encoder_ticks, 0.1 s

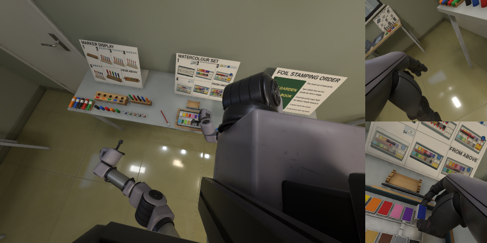R joints -49 0 105 -50 -63 131, 105 -392 39, 21 -12 -97, -18 -98 8, 13, tips 14 27 124, 22 66 125, 5 45 63, -12 43 56, -28 40 51. L joints 34 -17 40 154 40 -160, 622 -24 60, 0 0 -100, -100 0 0, 96, tips 15 12 123, 26 -105 124, 5 -106 125, -16 -106 122, -40 -102 103. Torso joints 653. Base. Camera 170 -51 888, 6 -31 -95, -98 -19 0
1496,2051,3237,1479,1333,3543,13,14,27,124,22,66,125,5,45,63,-12,43,56,-28,40,51,2440,1858,2502,3796,2507,226,96,15,12,123,26,-105,124,5,-106,125,-16,-106,122,-40,-102,103,653,0,0,2048

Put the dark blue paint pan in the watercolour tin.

1500,2047,3235,1480,1325,3547,0,16,39,121,21,55,122,5,45,63,-12,43,56,-27,39,52,2440,1858,2502,3797,2507,226,96,15,12,123,26,-105,124,5,-106,125,-16,-106,122,-40,-102,103,653,0,0,2048
